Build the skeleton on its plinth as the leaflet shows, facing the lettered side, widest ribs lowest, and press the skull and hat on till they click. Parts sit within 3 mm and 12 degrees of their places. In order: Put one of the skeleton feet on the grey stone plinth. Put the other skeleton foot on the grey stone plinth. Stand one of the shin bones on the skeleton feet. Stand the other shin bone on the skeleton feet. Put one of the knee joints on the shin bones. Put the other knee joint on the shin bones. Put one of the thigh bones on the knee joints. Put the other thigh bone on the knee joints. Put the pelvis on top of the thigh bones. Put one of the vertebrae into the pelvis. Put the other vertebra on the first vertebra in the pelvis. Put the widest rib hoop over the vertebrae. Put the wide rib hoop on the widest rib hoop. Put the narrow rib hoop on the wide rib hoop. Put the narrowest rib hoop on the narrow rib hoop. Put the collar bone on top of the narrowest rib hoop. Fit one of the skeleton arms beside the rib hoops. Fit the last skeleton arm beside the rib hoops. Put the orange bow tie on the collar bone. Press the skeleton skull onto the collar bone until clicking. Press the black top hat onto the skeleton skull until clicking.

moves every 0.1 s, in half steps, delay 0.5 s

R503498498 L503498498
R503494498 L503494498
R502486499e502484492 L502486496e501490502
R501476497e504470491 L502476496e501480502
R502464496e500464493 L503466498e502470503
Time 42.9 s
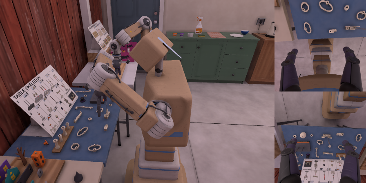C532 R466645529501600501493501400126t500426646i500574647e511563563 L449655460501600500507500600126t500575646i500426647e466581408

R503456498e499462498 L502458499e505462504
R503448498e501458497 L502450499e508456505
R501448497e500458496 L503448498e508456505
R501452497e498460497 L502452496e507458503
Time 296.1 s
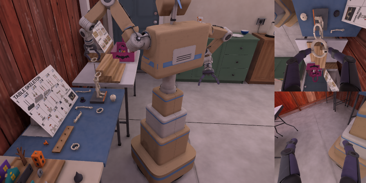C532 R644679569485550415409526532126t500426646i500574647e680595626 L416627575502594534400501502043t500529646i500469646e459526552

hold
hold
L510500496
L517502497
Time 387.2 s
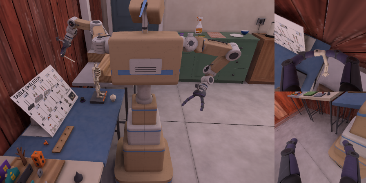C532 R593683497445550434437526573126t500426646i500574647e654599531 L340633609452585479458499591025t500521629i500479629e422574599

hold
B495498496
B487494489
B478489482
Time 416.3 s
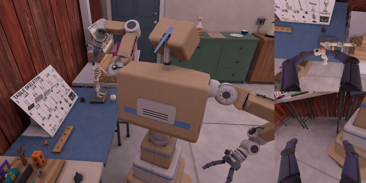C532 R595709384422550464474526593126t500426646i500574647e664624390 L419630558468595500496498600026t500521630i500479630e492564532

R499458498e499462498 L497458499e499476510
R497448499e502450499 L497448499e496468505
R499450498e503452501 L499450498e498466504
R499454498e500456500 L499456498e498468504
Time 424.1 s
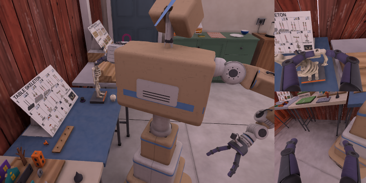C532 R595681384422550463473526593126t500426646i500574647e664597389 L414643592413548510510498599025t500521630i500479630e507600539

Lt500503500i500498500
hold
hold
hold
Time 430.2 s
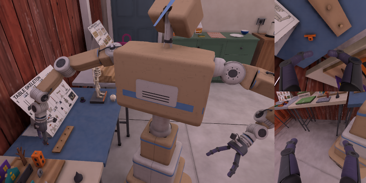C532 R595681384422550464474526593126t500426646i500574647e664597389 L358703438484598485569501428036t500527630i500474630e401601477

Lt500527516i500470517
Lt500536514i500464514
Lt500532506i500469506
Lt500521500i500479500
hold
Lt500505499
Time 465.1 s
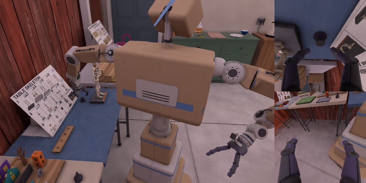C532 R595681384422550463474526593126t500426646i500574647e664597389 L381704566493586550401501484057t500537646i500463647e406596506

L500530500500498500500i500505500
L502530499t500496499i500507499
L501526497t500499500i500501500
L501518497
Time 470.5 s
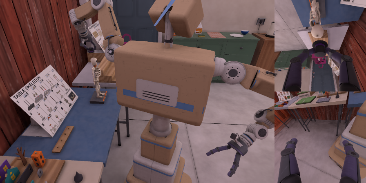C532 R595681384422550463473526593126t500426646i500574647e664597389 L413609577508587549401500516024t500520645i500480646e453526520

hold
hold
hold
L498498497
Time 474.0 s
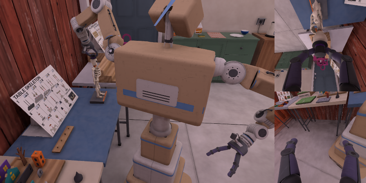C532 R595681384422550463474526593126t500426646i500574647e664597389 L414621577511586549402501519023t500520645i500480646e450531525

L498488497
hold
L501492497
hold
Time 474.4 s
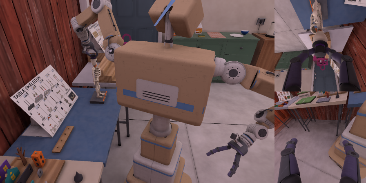C532 R595682384422550463474526593126t500426646i500574647e664597389 L414621577510586549402501519024t500520645i500480646e450531525

hold
hold
L499500498
L499504498
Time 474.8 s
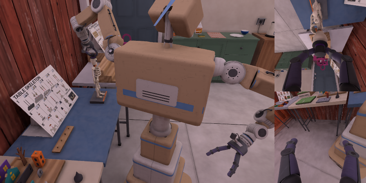C532 R595681384422550463474526593126t500426646i500574647e664597389 L414620577511586549402502519024t500520645i500480646e450531524

L501504497
L500502496
hold
hold
L499500498
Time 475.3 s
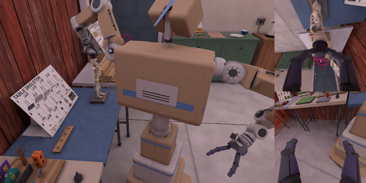C532 R595681384422550463474526593126t500426646i500574647e664597389 L414620577511586549402502519024t500520645i500480646e450531524

hold
Lt500487496i500518494
Lt500496499i500506499
Lt500501500i500499500
Lt500503500i500497500
Lt500505500i500496500
Lt500518500i500483500
Lt500523500i500477500
Lt500518500i500481500
Li500490500
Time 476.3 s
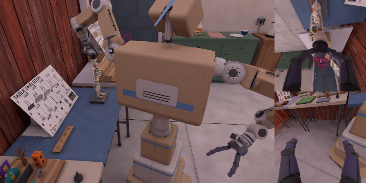C532 R595681384422550463474526593126t500426646i500574647e664597389 L414621576511586549402501519026t500521646i500479646e450531525

hold
L500496496
L498490485
L493484469
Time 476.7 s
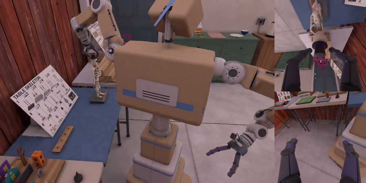C532 R595681384422550463474526593126t500426646i500574647e664597389 L414621577511586549402502519064t500541646i500461647e450531525

L489474448498500501500
L488466432494500501500
L490462424491500501500
L490460424e511480476
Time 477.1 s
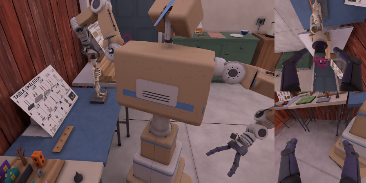C532 R595681384422550463474526593126t500426646i500574647e664597389 L414621576511586549402501519074t500546646i500455647e450531525

L490468438499502498500e502488480
L487478454503502498500e489490479
L487486468506500499500
L489492479
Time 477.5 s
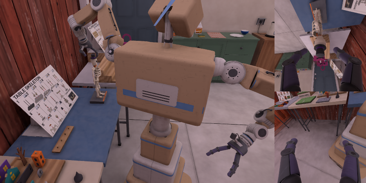C532 R595681384422550463473526593126t500426646i500574647e664597389 L412615564510588547402501518074t500546646i500455647e452525519

L493496485502500499500
L495498492
hold
hold
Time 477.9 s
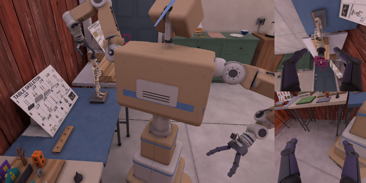C532 R595681384422550463473526593126t500426646i500574647e664597389 L410610553510588547402501519074t500546646i500455647e452523515

hold
hold
hold
hold
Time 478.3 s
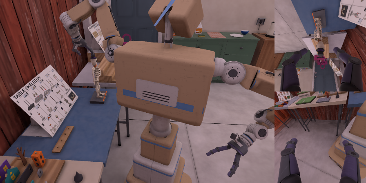C532 R595681384422550463474526593126t500426646i500574647e664597389 L408609550510586549402501519074t500546646i500455647e450522513

hold
hold
hold
hold
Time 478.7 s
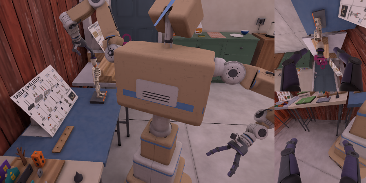C532 R595681384422550463474526593126t500426646i500574647e664597389 L408609550510587549402501519074t500546646i500455647e450522513

hold
hold
hold
hold
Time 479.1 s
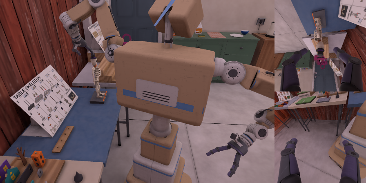C532 R595681384422550463474526593126t500426646i500574647e664597389 L408609550510587549402501519074t500546646i500455647e450522513

done
